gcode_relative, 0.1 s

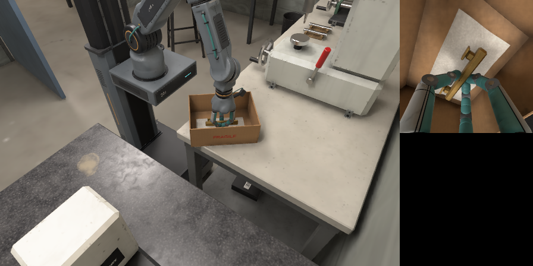R 485 -41 46, -1 0 -100, 64 -76 0, 8, tips 0 -20 146, 4 4 145, -9 4 144. Camera 866 -655 771, -43 53 -73, 80 60 -3

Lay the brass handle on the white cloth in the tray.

G91 G1 X0.0 Y0.0 Z0.0 A0.0 B0.0 C0.0 S0.0
